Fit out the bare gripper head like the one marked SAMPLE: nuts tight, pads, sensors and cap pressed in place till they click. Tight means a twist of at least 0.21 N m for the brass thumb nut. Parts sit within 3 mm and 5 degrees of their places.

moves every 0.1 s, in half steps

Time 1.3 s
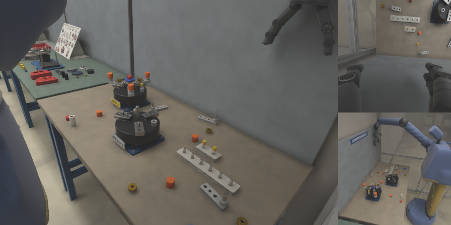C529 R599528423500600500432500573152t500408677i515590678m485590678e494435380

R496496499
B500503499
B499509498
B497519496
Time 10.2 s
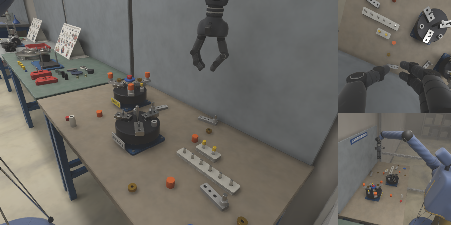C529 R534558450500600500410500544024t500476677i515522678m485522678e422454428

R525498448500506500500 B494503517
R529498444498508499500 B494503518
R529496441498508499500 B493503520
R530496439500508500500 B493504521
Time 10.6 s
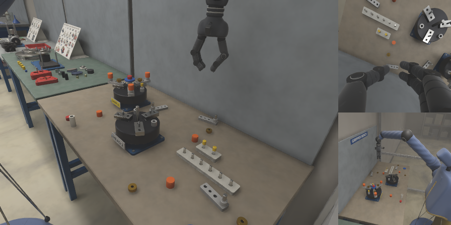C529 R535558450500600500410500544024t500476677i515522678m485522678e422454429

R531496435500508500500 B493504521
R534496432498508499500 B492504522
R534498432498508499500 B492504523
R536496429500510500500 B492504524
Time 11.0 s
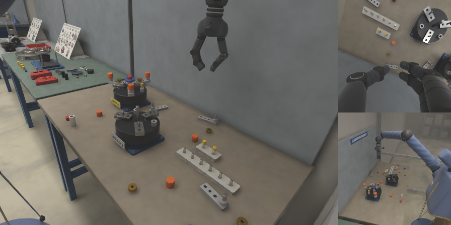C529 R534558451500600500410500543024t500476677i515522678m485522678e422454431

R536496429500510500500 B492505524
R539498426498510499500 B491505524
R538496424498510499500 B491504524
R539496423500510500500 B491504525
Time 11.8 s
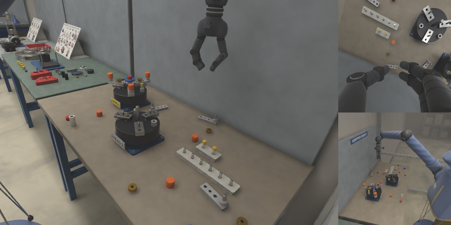C529 R534558451500600500410500544024t500476677i515522678m485522678e421454432

R539496423500510500500 B492505525
R539496426500510500500 B492505524
R538496427498510499500 B491504524
R535496430500508497500 B491504524
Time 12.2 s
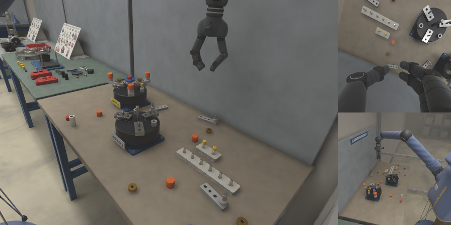C529 R534558451499600500410500544024t500476677i515522678m485522678e421454433

R534496429501508498500 B492504523
R533496433500510500500 B493504522
R534498435498510499500 B493504522
R533498439498508499500 B493504521
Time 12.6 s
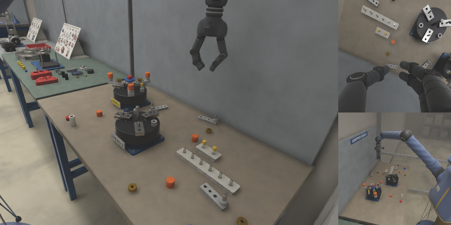C529 R534558452500600500410500544024t500476677i515522678m485522678e420454434

R529494441500506500500 B493504519
R528494442500506500500 B493503518
R525496445500508500500 B494503517
R524496452498506499500 B495503516
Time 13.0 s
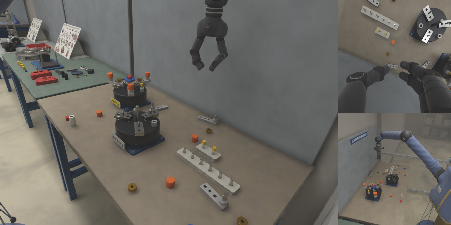C529 R534558452499600500410499543024t500476677i515522678m485522678e420454433

R522496456498506499500 B495503515
R519496459501506498500 B495502514
R518496460501506498500 B495502512
R517498464 B496502511
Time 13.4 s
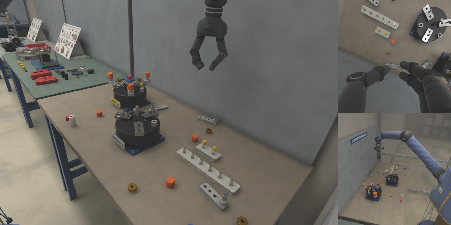C529 R534558452500600500410500544024t500476677i515522678m485522678e420454433

R513498472498502499500 B497502510
R509496476500504500500 B497502508
R507496482 B498501506
R504496483500502500500 B499501505
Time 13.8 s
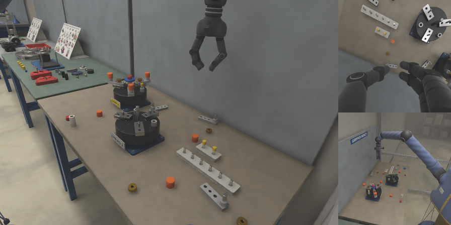C529 R534558452500600500410500543024t500476677i515522678m485522678e420454433

R503498490 B499501504
R500496494
R497494497
hold
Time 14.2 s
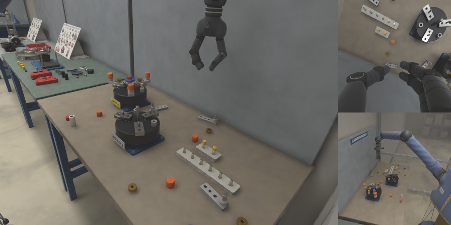C529 R534558453500600500410500543024t500476677i515522678m485522678e419454434

hold
R491496482500504500500
R484498460500510500500
R474504434500516500500
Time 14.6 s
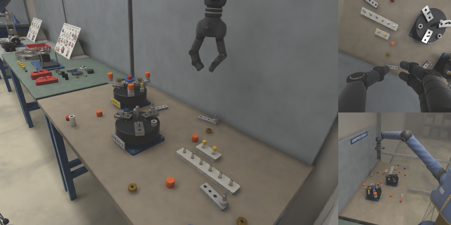C529 R533558449500600500411500546024t500476677i515522678m485522678e418453434

R470510415500520500500
R466522404500522500500
R466532401500524500500
R466542401498524499500
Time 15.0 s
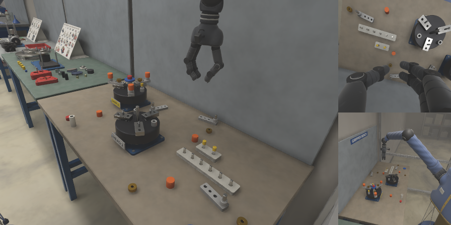C529 R526563430500600501420500560024t500476677i515522678m485522678e413450434

R468548405497522500500
R470550415499520502500
R474550423499518502500
R479540441498514499500
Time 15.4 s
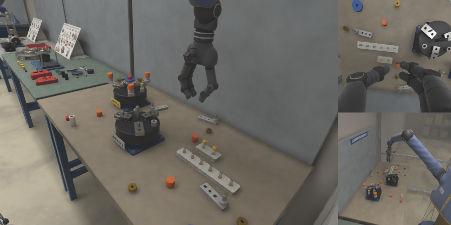C529 R520574411500600501430499571024t500476677i515522678m485522678e414452436

R484526463498510499500
R490510481
hold
hold
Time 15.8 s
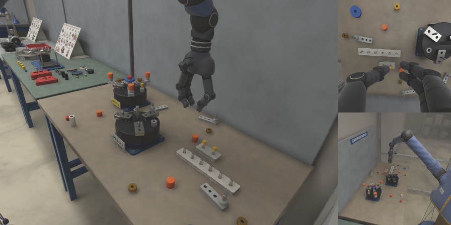C529 R519578406500600500433500574024t500476677i515522678m485522678e415453437

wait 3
R497496500
hold
hold
R498496499
hold
R497498500
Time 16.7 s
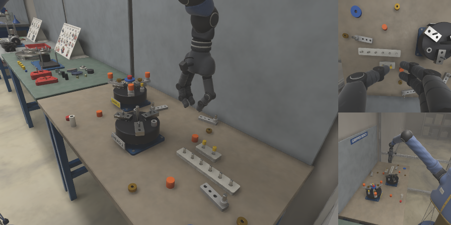C529 R519578406500600500433500574024t500476677i515522678m485522678e415453437

R494514500500492500500
R493534502500482500500
R493562505500474500500
R492586506500468500500
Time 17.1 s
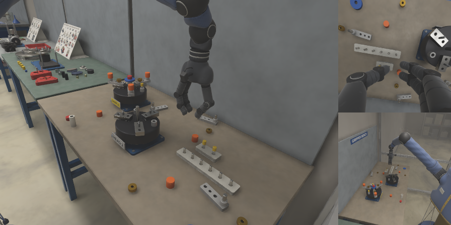C529 R518588407500600500423500564024t500476677i515522678m485522678e417458441

R489602507500462500500
R489604507501460498500
R489600507501462498500
R490590505501468498500e535570524
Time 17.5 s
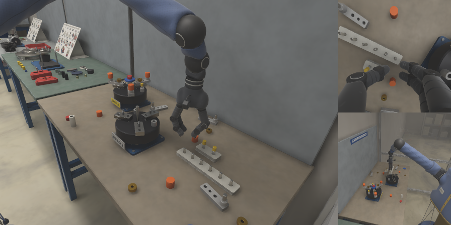C529 R517608409500600500409500542024t500476677i515522678m485522678e424474450

R492570504500476500500e528554516
R493544502500484500500
R494518500501492498500
hold
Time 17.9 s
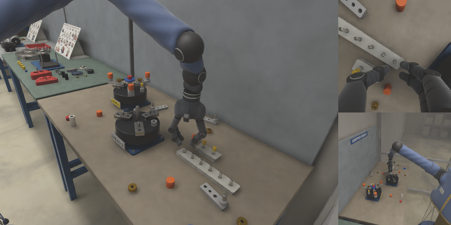C529 R516619409500600500405500530024t500476677i515522678m485522678e427481452

hold
hold
R498510499t500504500i500497500m500497500
R498522499t500505500i500496500m500496500
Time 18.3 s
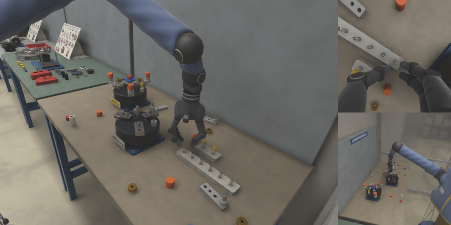C529 R516621409500600500405500530021t500478677i515521678m485521678e427482453

R497526497t500505500
R497520497t500505500i500496500m500496500
R497514497t500505500i500496500m500496500
R497508497t500505500i500496500m500496500
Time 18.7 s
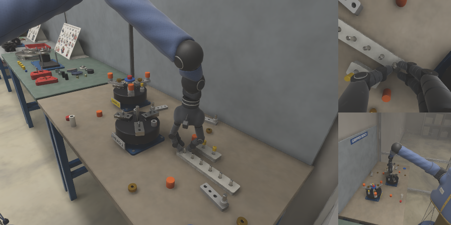C529 R516626409500600500405500530011t500484677i515517678m485517678e429485453

Rt500505500i500496500m500496500
Rt500505500i500496500m500496500
Rt500505500i500496500m500496500
Rt500501500i500501500m500496500
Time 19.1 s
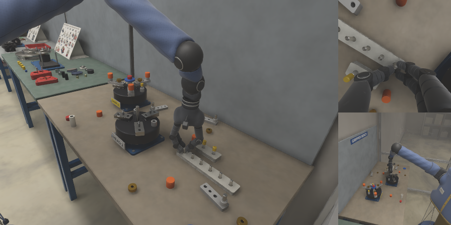C529 R516626409500600500405500530002t500488677i515514678m485512678e429485453

Rt500499500i500501500m500496500
Rm500496501
Rt500502499i500498500m500501500
Rt500506498i500496499m500499499
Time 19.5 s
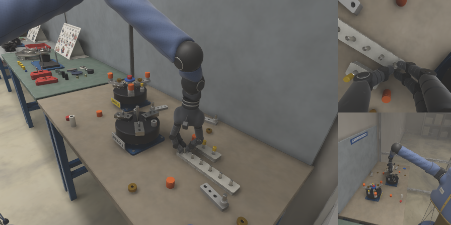C529 R516626409500600500405500530002t500488677i515515678m485509678e429485453

Rt500507497i500495498m500498498
Rt500506498m500498499
R497494500i500495498
R497480500t500503499
